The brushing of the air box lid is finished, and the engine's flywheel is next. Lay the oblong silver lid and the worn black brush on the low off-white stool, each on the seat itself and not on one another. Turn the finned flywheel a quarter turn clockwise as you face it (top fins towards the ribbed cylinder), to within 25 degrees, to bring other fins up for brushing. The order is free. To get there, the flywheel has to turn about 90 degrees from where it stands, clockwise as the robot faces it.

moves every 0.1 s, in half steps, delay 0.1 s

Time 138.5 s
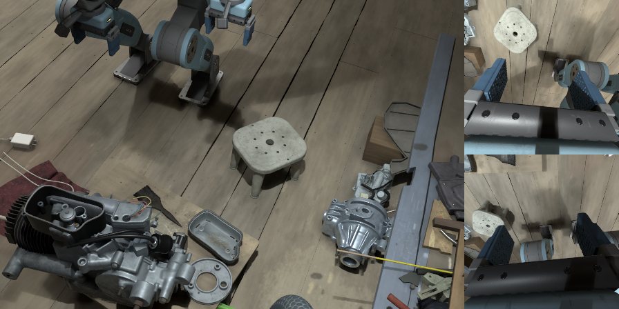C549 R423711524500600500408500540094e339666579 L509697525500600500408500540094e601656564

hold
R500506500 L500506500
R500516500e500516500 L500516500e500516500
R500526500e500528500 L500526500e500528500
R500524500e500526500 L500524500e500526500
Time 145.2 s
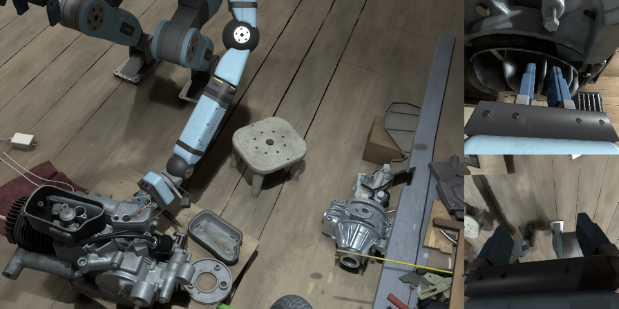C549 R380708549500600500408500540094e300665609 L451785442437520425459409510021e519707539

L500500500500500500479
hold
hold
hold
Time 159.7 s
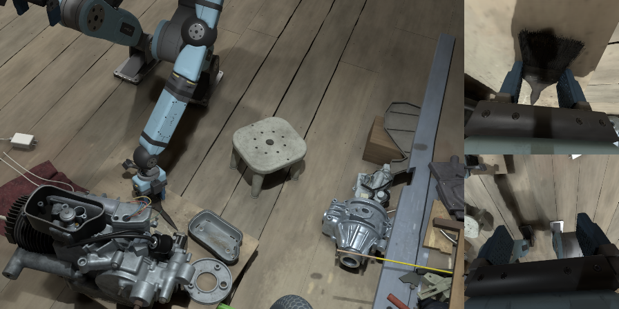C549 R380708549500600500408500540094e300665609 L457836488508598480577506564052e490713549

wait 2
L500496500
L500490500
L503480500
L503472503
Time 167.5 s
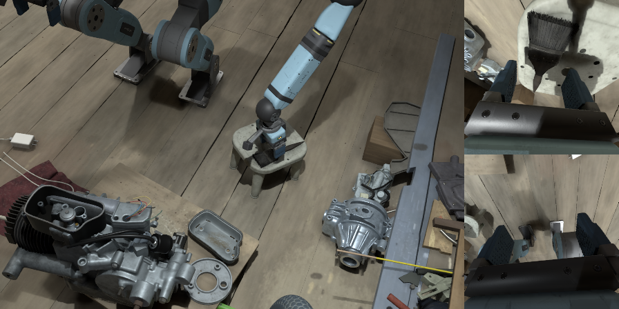C549 R380708549500600500408500540094e300665609 L553806525521598504449507586068e590680561

hold
L499496499
L496492493
L488490486500502500500
L481490479500506500500
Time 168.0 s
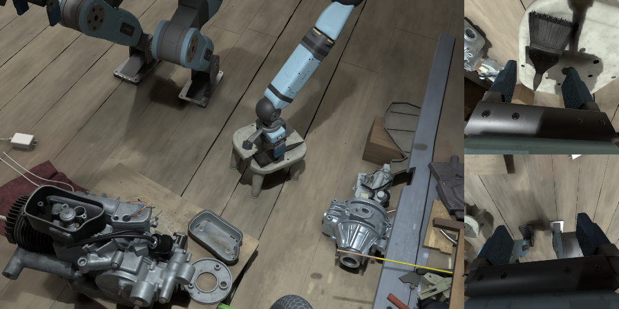C549 R380708549500600500408500540094e300665609 L553805524521598504449507586068e590680560

L472490471499512499500
L465492464497518497496
L461494460497522497500
L459494459496526496491
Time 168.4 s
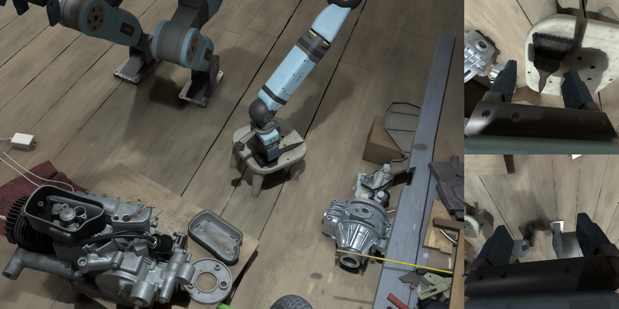C549 R380708549500600500408500540094e300665609 L546803517522597501459509591066e586682557

L458498457496530496500
L459502453496532496495
L459506453496532496500
L458506455496534496495
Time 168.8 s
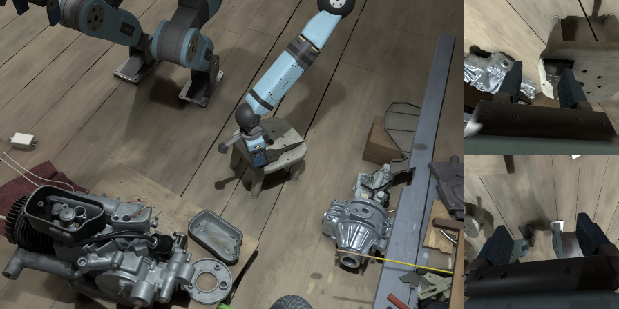C549 R380708549500600500408500540094e300665609 L538802509524597493479512597054e581685554

L458506455494536495500
L459508456494536495495
L460512455496536496500e464514474
L462514453494536497495e462512476
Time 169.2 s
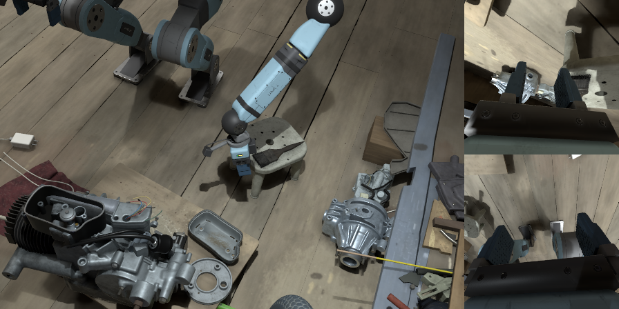C549 R380708549500600500408500540094e300665609 L528804499525595483506516599044e574690550

L462514453494534497500
L462516456496534496495
L462520456496532496500
L463522454496530496500
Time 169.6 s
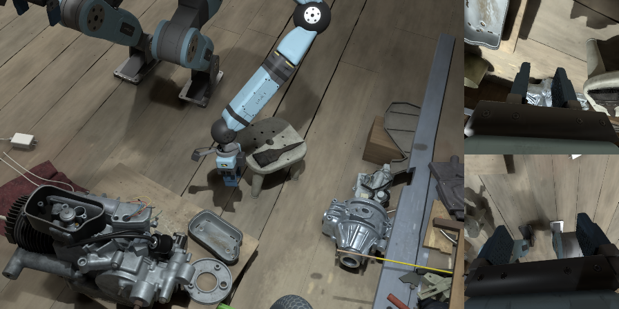C549 R380708549500600500408500540094e300665609 L520808489521594473533519593034e565693545

L466524454496528496500
L468528459496524496500
L473530461496518499500
L479534467497514500497
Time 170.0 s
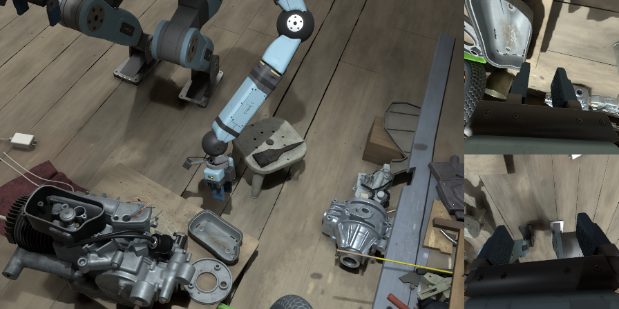C549 R380708549500600500408500540094e300665609 L512813479518592466552520583034e553698541

L486532474499506499497
L492526482500502500497
L498518490500500500500
L503514494
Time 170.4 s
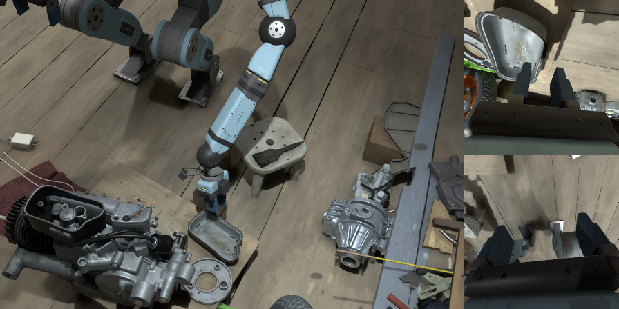C549 R380708549500600500408500540094e300665609 L508820473516592465558521579031e543703540

L500508497
hold
hold
L501502499
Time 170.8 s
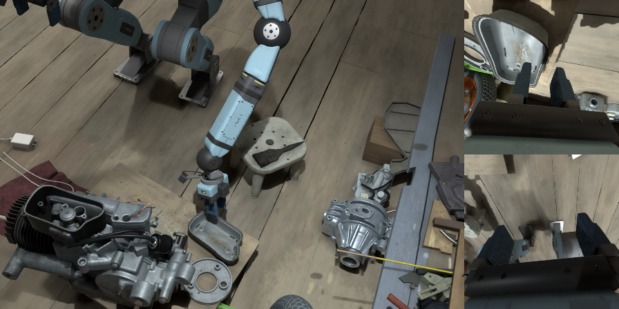C549 R380708549500600500408500540094e300665609 L508822472516592464557521579031e540704541

L503506497
L503512497
L503516494
L503522491
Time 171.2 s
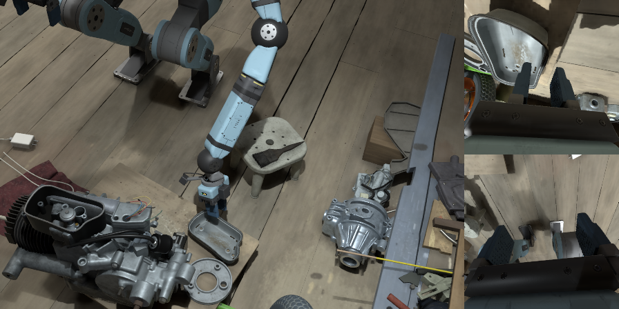C549 R380708549500600500408500540094e300665609 L509824471516592464557520579031e538705541

L505524491500500500495
L504524493
L505524491500500500492
L504522493
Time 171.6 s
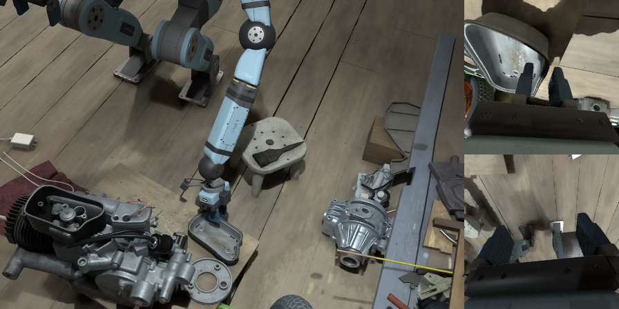C549 R380708549500600500408500540094e300665609 L510829469516592465557520579023e530708542

L503520494
L501514496
L501508499
hold
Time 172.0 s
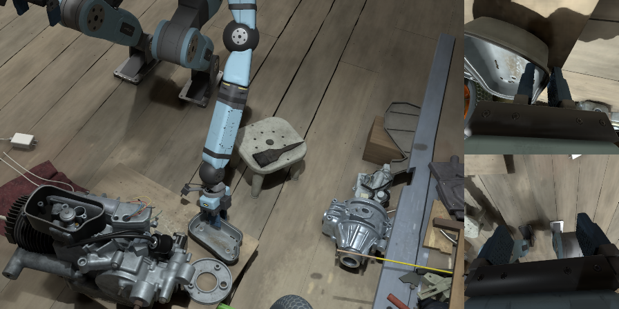C549 R380708549500600500408500540094e300665609 L510833468516592465557521579023e519711544

hold
L500500500500500500477
hold
hold
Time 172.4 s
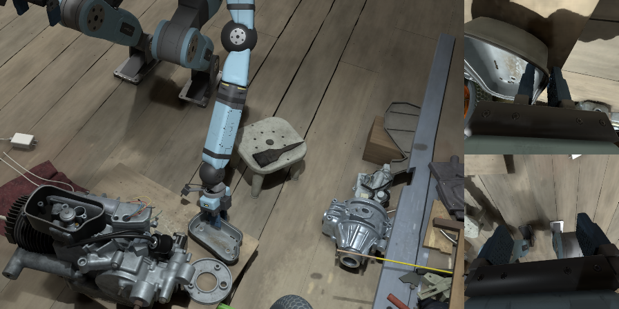C549 R380708549500600500408500540094e300665609 L511833468516592465557521579011e518712544

hold
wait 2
L500496500
L500490500
L501480501
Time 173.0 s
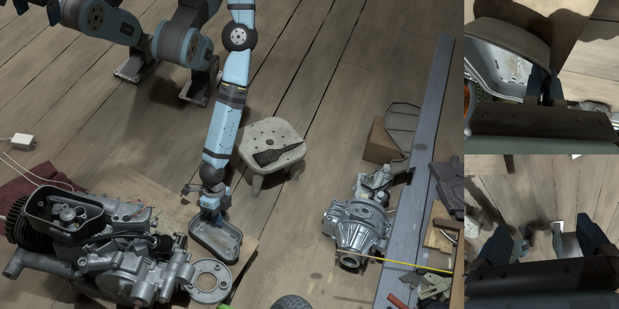C549 R380708549500600500408500540094e300665609 L511833468516592465557520579007e519711544

L501472501
L503464503
L500460506e566470485
L502460507e559470487
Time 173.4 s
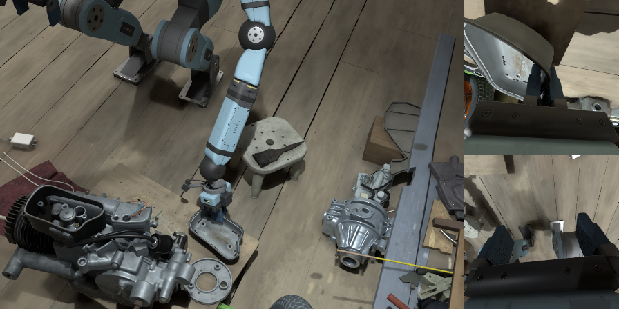C549 R380708549500600500408500540094e300665609 L511827469516592465557520579007e532707541

L504462507e554474493
L504464504e544478494
L503470503e534480496
L503478503
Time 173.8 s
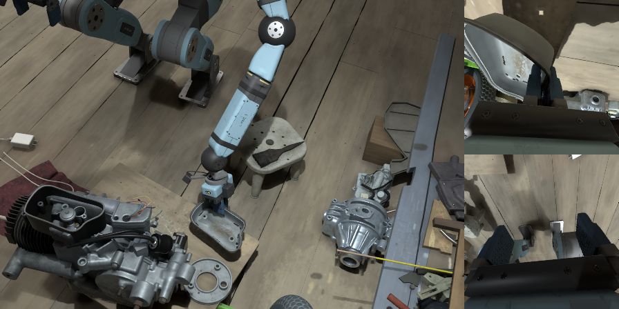C549 R380708549500600500408500540094e300665609 L512819470516592465557520579007e544701539

L501486501
L500492500
hold
hold
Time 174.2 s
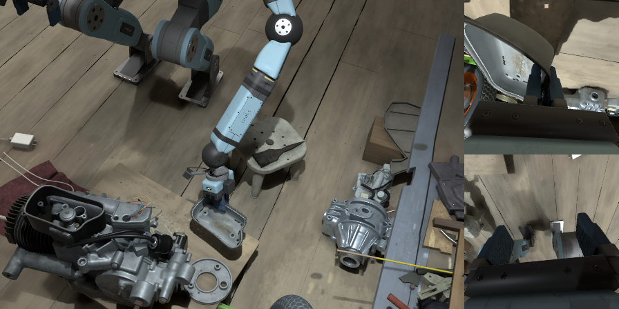C549 R380708549500600500408500540094e300665609 L512816471516592465557520579007e547699539

L500496503497500500500
L500490506
L503484508
L505478513500496500500
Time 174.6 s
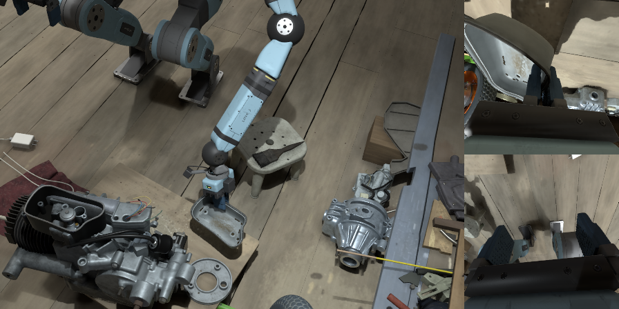C549 R380708549500600500408500540094e300665609 L512815471516592464557521579007e549698539

L506472520500494500500
L508468524497492500500
L505468530497488500500
L505470535497486500500
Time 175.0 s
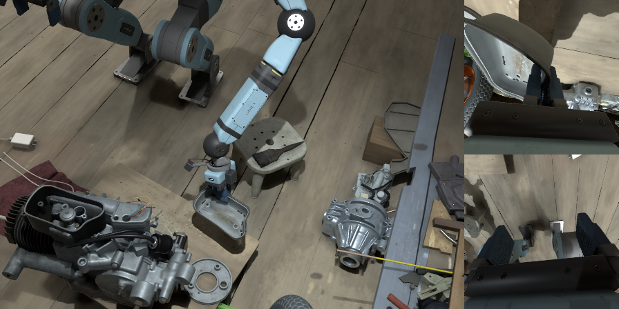C549 R380708549500600500408500540094e300665609 L513809475517592464554522581007e556695540

L508472538497486500500
L507476539497486500500
L508480544497484500500
L510482545497482500500
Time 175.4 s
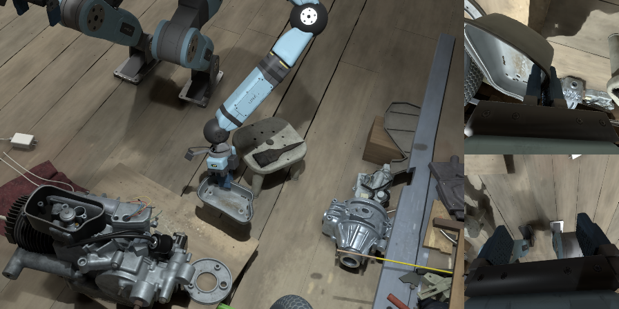C549 R380708549500600500408500540094e300665609 L515803484521591465545523586007e564692543

L510482545497482500500
L511482544499482499500
L510484542497480500500
L510488542497480500500e516492509
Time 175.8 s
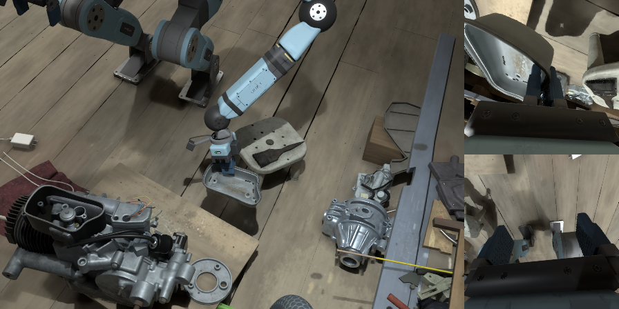C549 R380708549500600500408500540094e300665609 L517799494526591467532525592007e570690546

L508490544497480500500
L507490545497478500500
L509492546497478500500
L510492545497480500500
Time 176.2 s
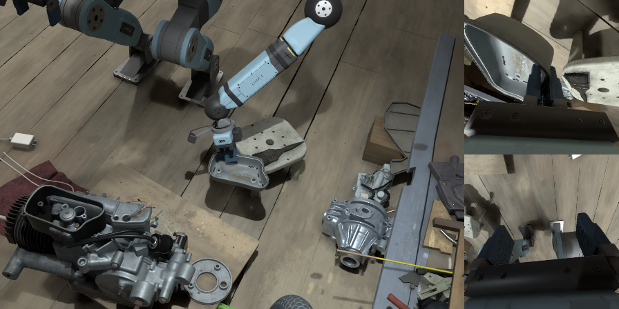C549 R380708549500600500408500540094e300665609 L519796504531590469516527595007e574689549

L510494545497478500500
L508494544496478499500
L510498542496478499500
L513498542497478500500
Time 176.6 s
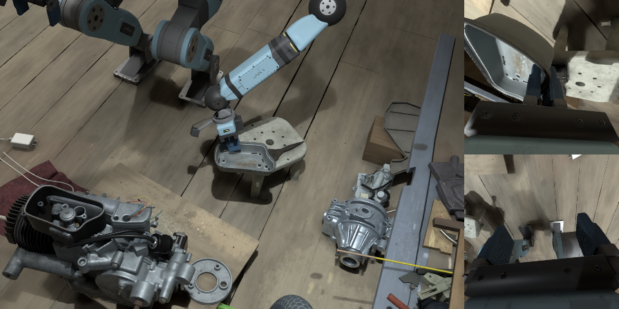C549 R380708549500600500408500540094e300665609 L521795514536589473500529596007e577689553

L511498541497480500500
L511500541497480500500
L513500542497480500500
L516500545496480499500
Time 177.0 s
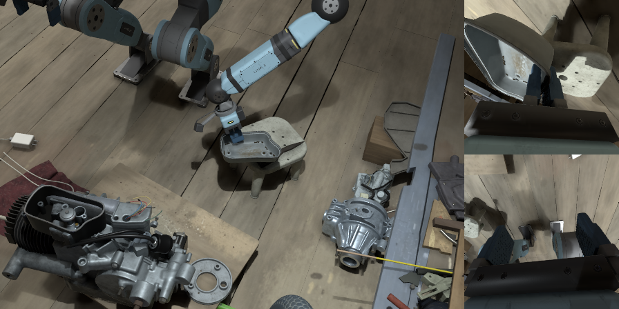C549 R380708549500600500408500540094e300665609 L524795523540589477484531594007e579690556

L513500542496480499500
L513502542497480500500e507500510
L513504542497482500500
L511506544499484499500
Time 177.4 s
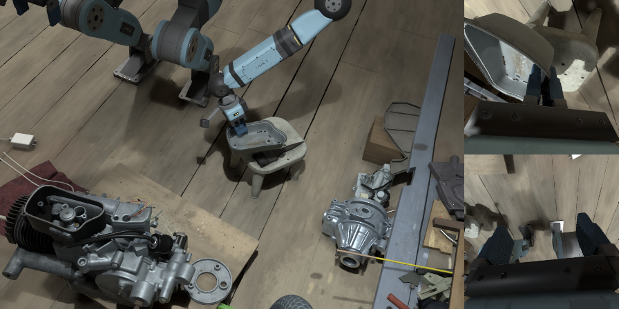C549 R380708549500600500408500540094e300665609 L527795533543588482470533589007e582690560

L514508543499484499500
L515510542497484500500
L517510540497486500500
L517512540499488499500
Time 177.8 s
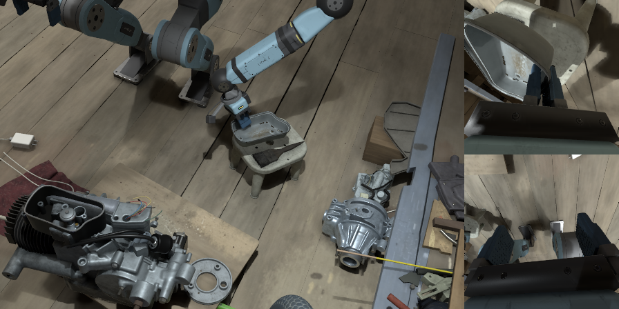C549 R380708549500600500408500540094e300665609 L531797542545588486458535584007e584690563

L518518536499488499500
L520522535499490499500
L519524532500494500500
L516526529
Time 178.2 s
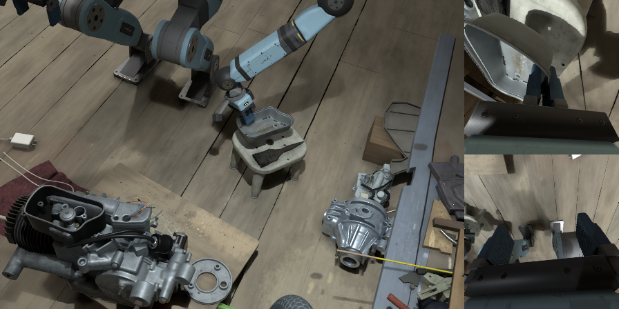C549 R380708549500600500408500540094e300665609 L535801551546588489451536580007e585691567

L513524521
L510520515
L506514508
L503508503499500499500
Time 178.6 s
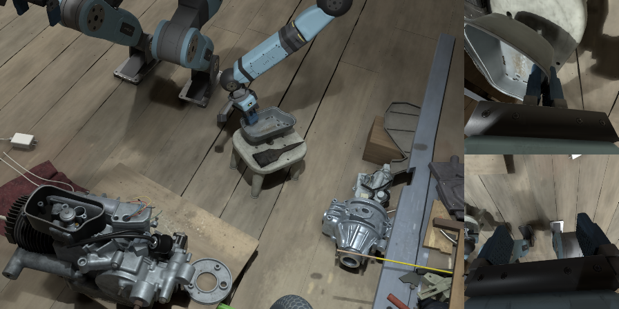C549 R380708549500600500408500540094e300665609 L538807556546588490450535579007e585693570

L501504501
hold
hold
hold
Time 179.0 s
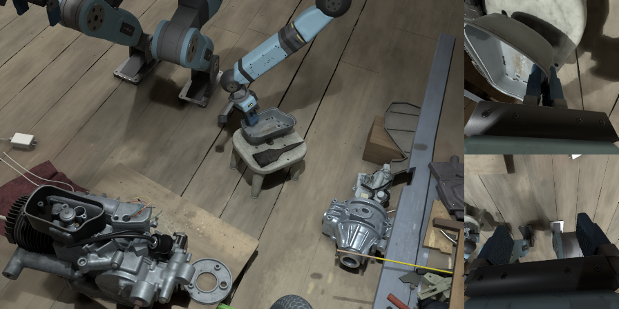C549 R380708549500600500408500540094e300665609 L538808556546588489450536579007e585694570

L500502497
L500504497
L499508499
L497510497
L497512497
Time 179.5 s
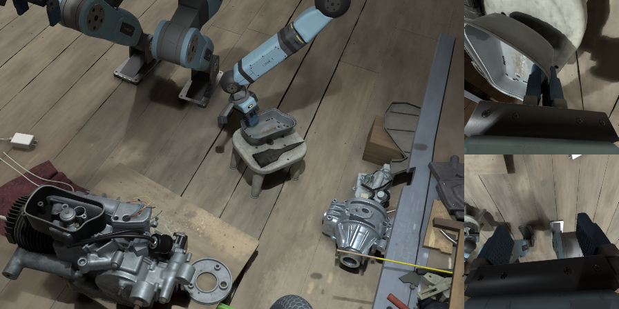C549 R380708549500600500408500540094e300665609 L538809556546588489450536579007e584695570

L500512497
L501512499
L499510499
L500508500
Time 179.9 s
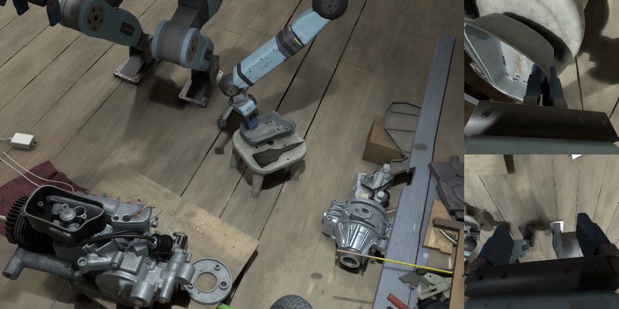C549 R380708549500600500408500540094e300665609 L538812555546588489450536579007e582697571

L500504500
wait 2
L500504500501500501523
hold
L500504500500500500500
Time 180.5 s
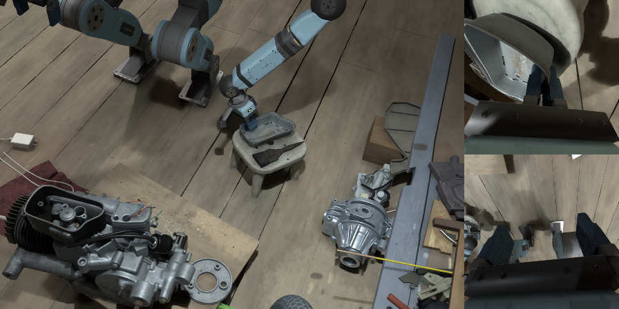C549 R380708549500600500408500540094e300665609 L538813555546588489450536579007e582697571

hold
hold
hold
L499498501
L497492503
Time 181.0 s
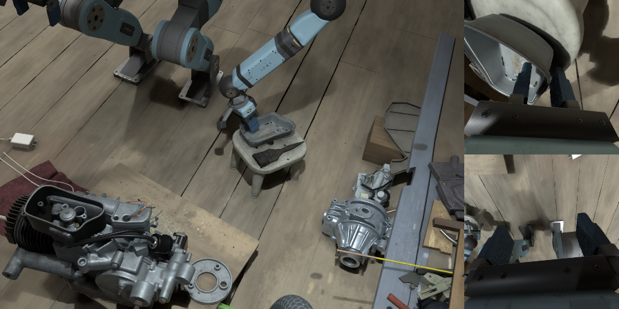C549 R380708549500600500408500540094e300665609 L538814555546588489450536579030e582698571

L494484503e504492490
L490478502
L489468500
L486456503
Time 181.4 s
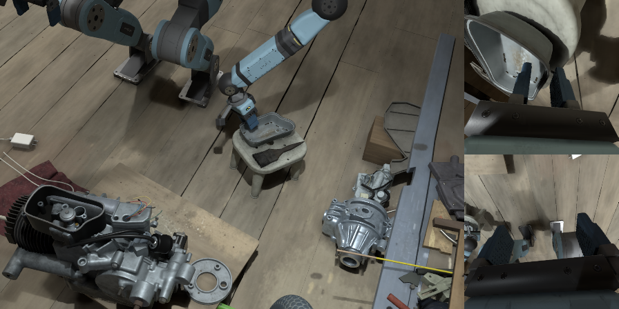C549 R380708549500600500408500540094e300665609 L537811556546588489450536579030e583696569

L484446502500500500506
L486442500
L492440500500500500515
L493440499
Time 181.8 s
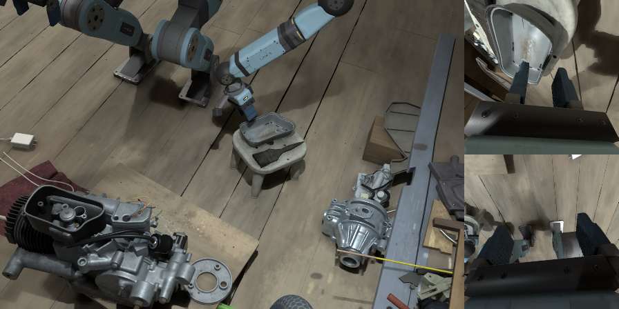C549 R380708549500600500408500540094e300665609 L534799556546588489450536579036e586691568

L497438497500500500513
L498436496
L500436494501500499514
L503438494
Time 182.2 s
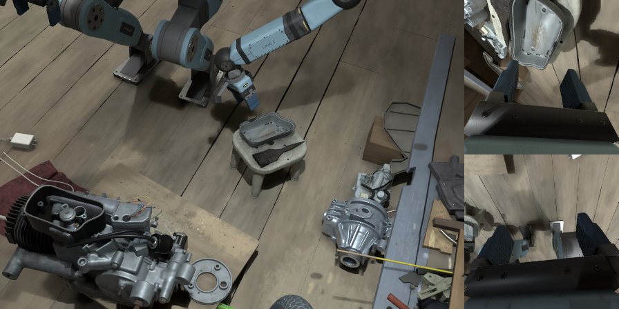C549 R380708549500600500408500540094e300665609 L532785556546588489450536579063e591684567

L504440493500498500511
L504444493
L504452493500500500505
L503460494
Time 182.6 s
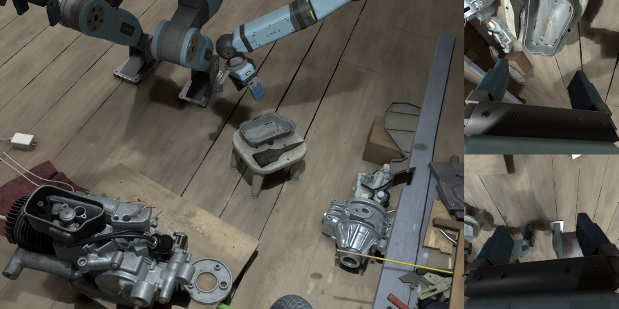C549 R380708549500600500408500540094e300665609 L533771554546588490450535579088e595675565

L503472497
L503482497
L501490499
hold
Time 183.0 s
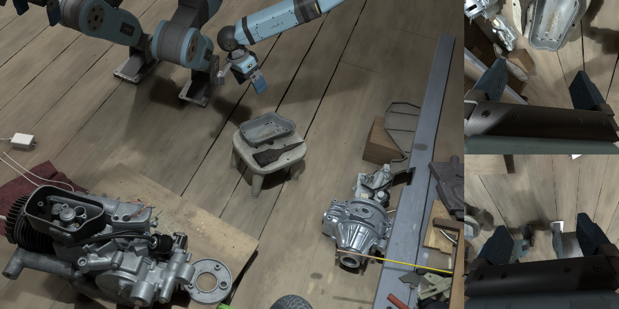C549 R380708549500600500408500540094e300665609 L534765553546588490450535579093e597671564

hold
hold
L500500500
hold
